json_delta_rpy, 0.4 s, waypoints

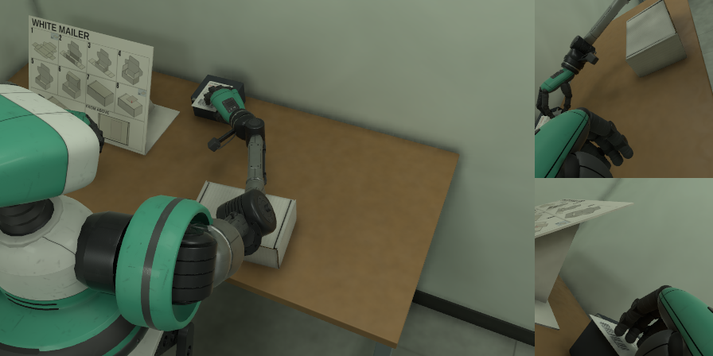R 698 -14 79, 50 51 -70, 49 50 71, 25, tips 15 27 124, 21 67 125, 4 67 125, -13 66 122, -28 69 109. L 413 217 146, 0 -1 -100, -30 95 -1, 24, tips 15 -27 124, 21 -67 125, 4 -66 125, -12 -67 121, -27 -69 109. Base. Camera -349 -481 1094, 62 19 -76, 23 -97 -6

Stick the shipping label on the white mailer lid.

{"right": {"position": {"x": 0.4, "y": 0.1, "z": 0.0}, "rotation": {"roll": -0.1, "pitch": 0.0, "yaw": 0.0}, "grip": 0.13, "thumb": {"thumb_x": 0.1, "thumb_y": 6.1, "thumb_z": 0.0}, "index": {"index_x": 0.0, "index_y": -8.8, "index_z": 0.1}, "middle": {"middle_x": 0.0, "middle_y": -7.0, "middle_z": 0.0}, "ring": {"ring_x": 0.0, "ring_y": -8.7, "ring_z": 0.0}, "little": {"little_x": 0.0, "little_y": -8.7, "little_z": 0.0}}, "left": {"position": {"x": 0.3, "y": 0.4, "z": -0.3}, "thumb": {"thumb_x": 0.2, "thumb_y": 0.4, "thumb_z": 0.0}, "index": {"index_x": 0.2, "index_y": -0.6, "index_z": -0.1}, "middle": {"middle_x": 0.0, "middle_y": 0.9, "middle_z": 0.0}, "ring": {"ring_x": 0.0, "ring_y": 0.4, "ring_z": 0.6}, "little": {"little_x": -0.1, "little_y": -0.1, "little_z": 0.0}}, "base": {"forward": 0.1, "left": 0.0, "turn_left": 0.0}}
